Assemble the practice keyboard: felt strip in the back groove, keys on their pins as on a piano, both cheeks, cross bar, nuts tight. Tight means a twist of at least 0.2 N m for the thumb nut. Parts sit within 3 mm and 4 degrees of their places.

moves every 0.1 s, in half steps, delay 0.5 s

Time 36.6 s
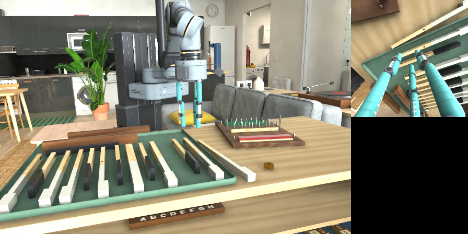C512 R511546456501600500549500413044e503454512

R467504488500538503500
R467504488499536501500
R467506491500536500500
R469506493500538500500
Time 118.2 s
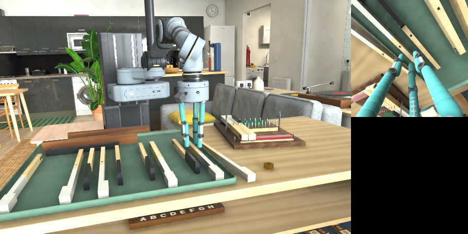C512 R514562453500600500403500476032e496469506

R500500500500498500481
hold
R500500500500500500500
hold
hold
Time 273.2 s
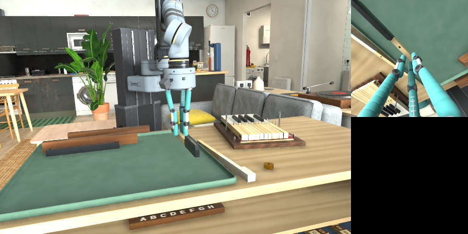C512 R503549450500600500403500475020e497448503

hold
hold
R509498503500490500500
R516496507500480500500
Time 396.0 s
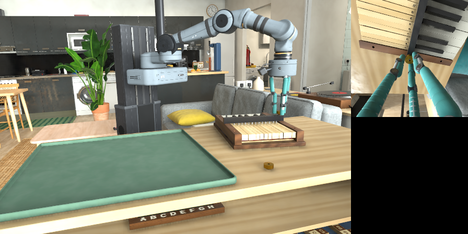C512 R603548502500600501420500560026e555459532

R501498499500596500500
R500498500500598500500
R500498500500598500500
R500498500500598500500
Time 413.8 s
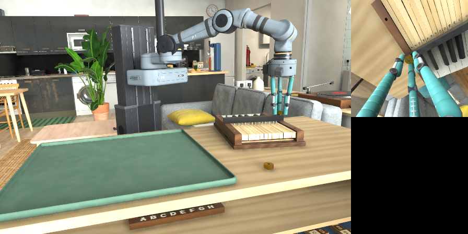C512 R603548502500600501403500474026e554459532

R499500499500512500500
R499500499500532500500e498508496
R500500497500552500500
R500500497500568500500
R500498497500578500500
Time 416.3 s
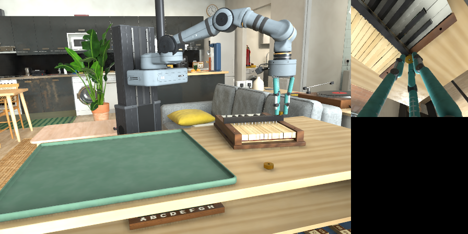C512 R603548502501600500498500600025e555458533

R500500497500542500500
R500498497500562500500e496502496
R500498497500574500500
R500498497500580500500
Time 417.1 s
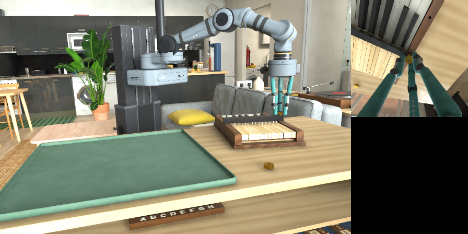C512 R603549502500600500544500590025e555458532

hold
hold
R501498499500520500500
R501498499500542500500
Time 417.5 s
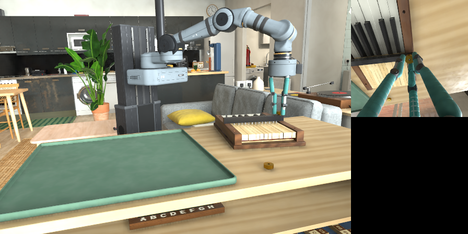C512 R603549502500600500583500555025e555457533

R500498500500560500500
R500498500500574500500
R500498500500580500500
R500498500500580500500
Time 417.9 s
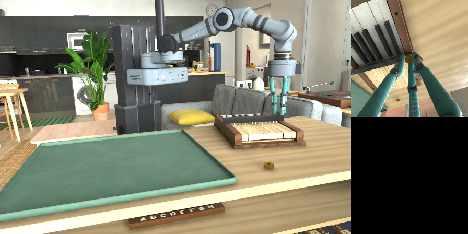C512 R603549502500600500587500549025e555457533

R499498499500564500500
R499498499500546500500
R499498499500524500500
hold
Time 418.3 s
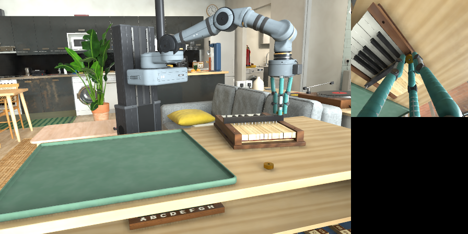C512 R603549502500600500600500508025e555457533

hold
R500498500500520500500
R500498500500544500500
R500498500500562500500
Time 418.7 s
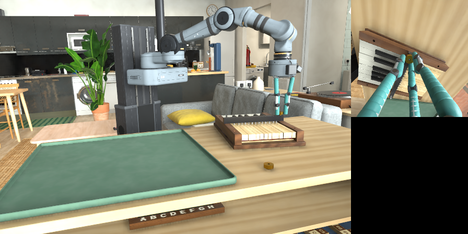C512 R603549502500600500591500459025e556456533

R499498499500574500500
R500498497500580500500
R500498497500578500500
R500498497499564501500
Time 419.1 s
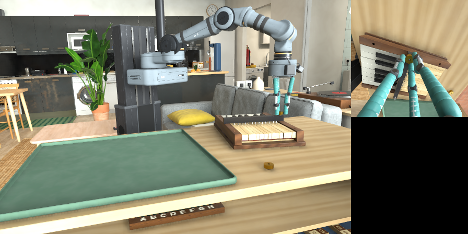C512 R603549502500600500585500448025e556456534

R500498497499546501500
R500498497500524500500
hold
hold
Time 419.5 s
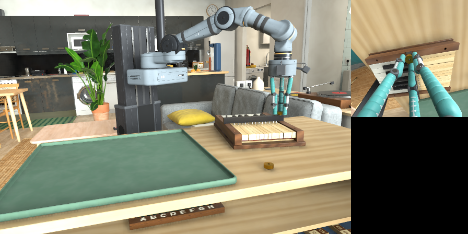C512 R603549502500600500551500414025e557456534

R500498497500518500500
R500498497500538500500
R500498500500554500500
R500498500500566500500
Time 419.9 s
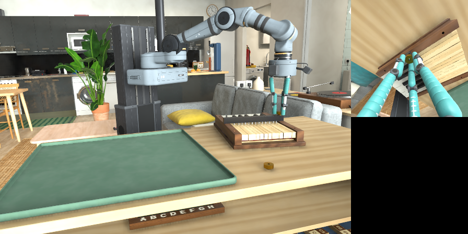C512 R603549502499600500517500401025e557456534

R500498500500570500500
R500498500500568500500
R500498500500556500500
R500498500500540500500
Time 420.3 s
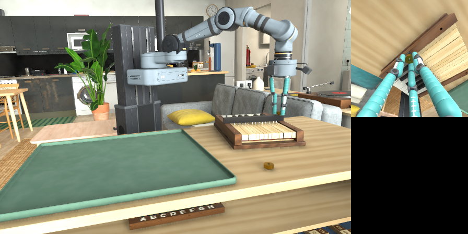C512 R603549502499600500503500400025e558456535

R500498500500522500500
hold
hold
R500498500500500500514
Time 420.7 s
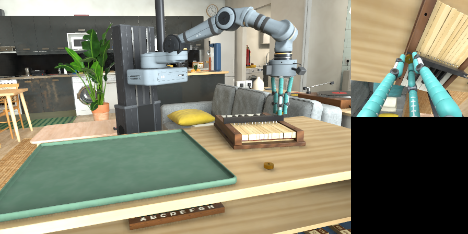C512 R603549502500600500453500411025e558456535

R500498500500500500508
hold
hold
R500500500500494500500
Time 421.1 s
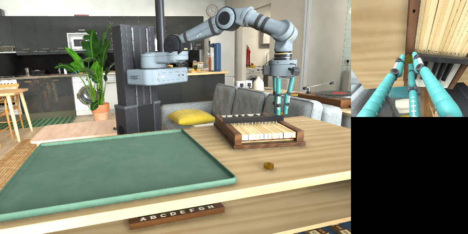C512 R603549502500600500437500422024e558456536

R500500500500472500500
R499500501500446500500
R499500501500422500500
R500500500500404500500
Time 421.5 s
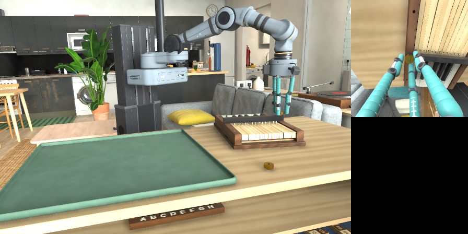C512 R603548502500600500437500422033e558456536

R501500499500396500500
R501500499500394500500
R500500500500396500500
R497500500500394500500e490502493
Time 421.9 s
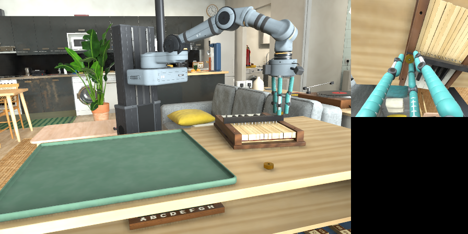C512 R603548503500600500462500408033e558456535

R499500501500394500500
R500500500500396500500
R501500501501396499500
R501500501500396500500
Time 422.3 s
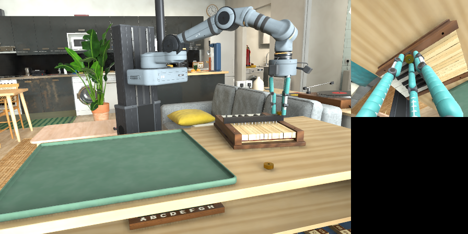C512 R603548502499600500538500408033e557456535

R499500499500394500500
R499500499501394501500
R501500499501396501500
R503500500500394500500
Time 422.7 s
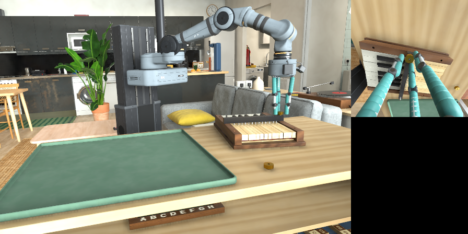C512 R603548502500600499593500463033e556456534

R501502501500394500500
R500500500500394500500
R499500499500396500500
R500500500500396500500
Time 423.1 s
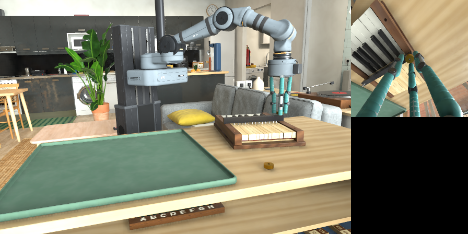C512 R603548502500600499595500532033e555457533

R499500501501394501500
R500500500501396501500
R499500499500394500500
R499500499500394500500
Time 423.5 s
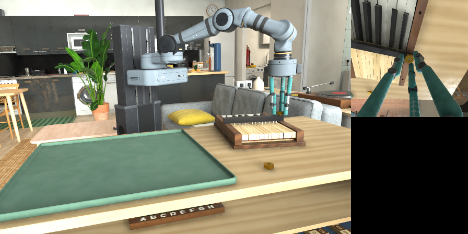C512 R603548502501600500542500591033e555458533

R500498500500394500500
R501500501500396500500
R500500503500394500500
R499500501500398500500
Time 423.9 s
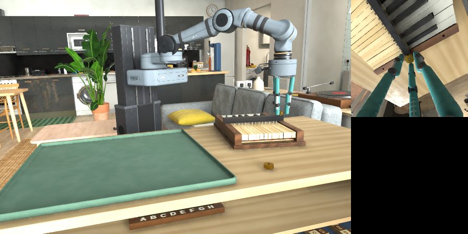C512 R603548502500600501456500590033e554459532

R499500499500418500500
R500500497500440500500
R499500499500468500500
hold
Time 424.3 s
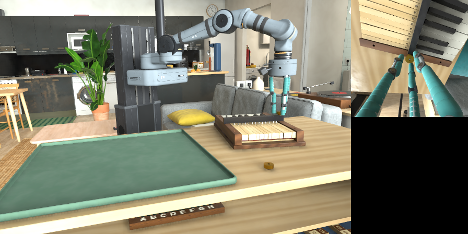C512 R603548502500600501408500540033e554459532

R500500500
R500500500500500500500
hold
R500500500500500500485
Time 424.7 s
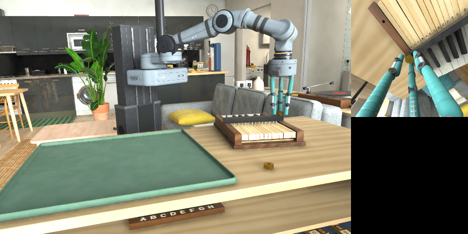C512 R603548502500600501403500475033e554459532

hold
hold
hold
hold
hold
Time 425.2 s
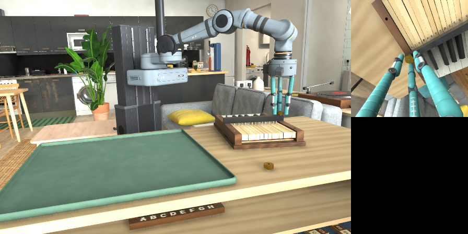C512 R603548502500600501404500474032e554459532

R499500499500504500500
R499500499500524500490
R499500499500550500500
R499502499500574500500e497504497
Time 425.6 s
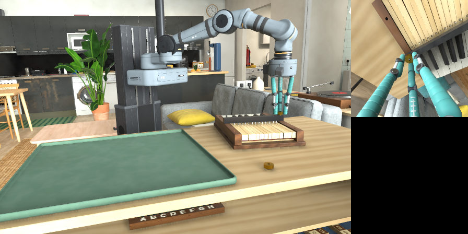C512 R603548502500600501404500474025e554459532

R499502499500588500500
R499502499500594500500
R500502497500592500500
R499502499500576500500
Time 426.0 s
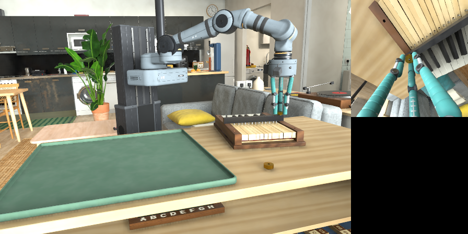C512 R603548502500600501400500492024e554459532

R499502499500554500500
R499502499500530500500
hold
hold
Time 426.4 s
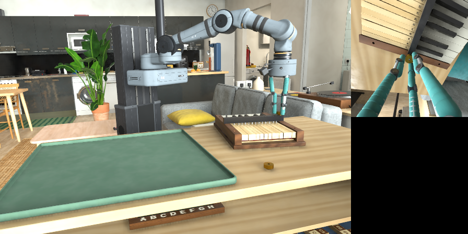C512 R603548502500600501414500550024e554459532

R499500499501524501500
R499500499501552501500
R499500499500574500500
R500500497500588500500
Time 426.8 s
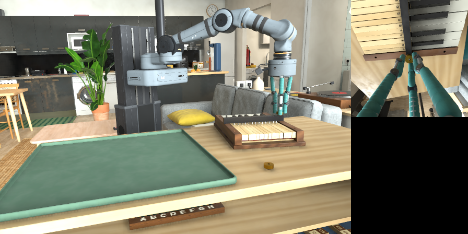C512 R603548502501600500436500577024e554458532

R499500499500594500500
R500500500500592500500
R501500499500576500500e499502499
R500500497500556500500
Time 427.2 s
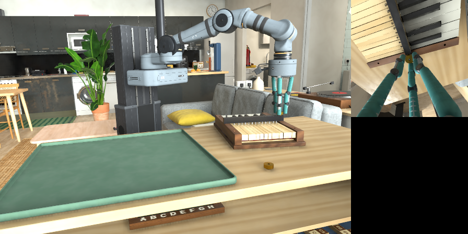C512 R603548502501600501465500594024e554458532

R500500497500528500500
R500500497500508500500
hold
hold
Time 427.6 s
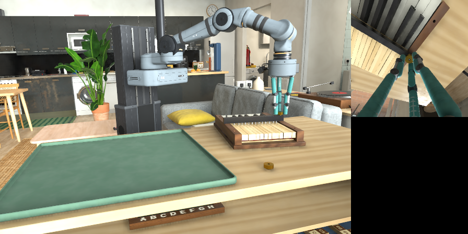C512 R603548502501600500524499597024e555457533

R501498499500524500500
R501498499500552500500
R501498499500574500500
R501498499500586500500
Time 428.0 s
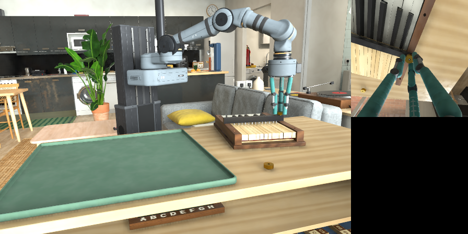C512 R603548502501600500542499591024e554458532

R500498497500594500500
R500498497500594500500
R500498497500576500500
R500498497500556500500
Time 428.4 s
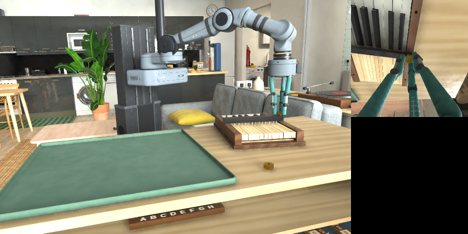C512 R603548502501600500564499577024e554457532

R500498497500532500500
hold
hold
hold
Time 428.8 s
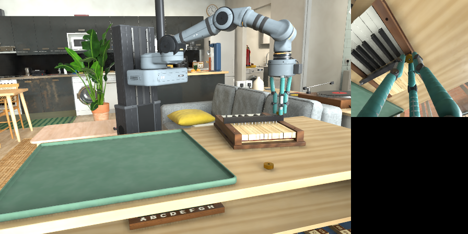C512 R603548502501600500599499514024e555456533

hold
hold
hold
hold
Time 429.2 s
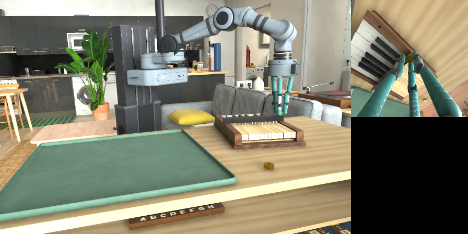C512 R603548502500600500600500501024e555456533

R500498497500512500500
R501498499500520500500
R501498499500524500500
R500498497500524500500
R500498497500518500500
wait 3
